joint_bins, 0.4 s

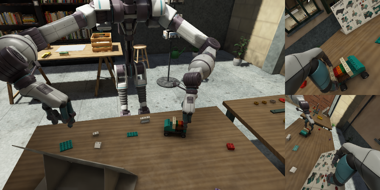R joints 73 55 -61 70 103 -70 -52, 766 -428 318, 0 0 -100, 52 86 0, 26, tips 22 26 153, 22 90 155, 9 54 92. L joints 49 48 -66 102 39 -49 32, 652 171 83, 1 -1 -100, -91 42 -1, 37, tips 22 -19 153, 21 -96 155, 9 -56 78. Torso joints 569. Base. Camera 1313 -267 723, -83 23 -52, 27 96 -1

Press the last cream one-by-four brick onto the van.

128 128 128 128 128 128 128 55 128 128 128 128 128 128 128 128 128 128 127 128 126 128 129 128 46 128 127 127 128 128 128 128 128 128 128 128 128 128
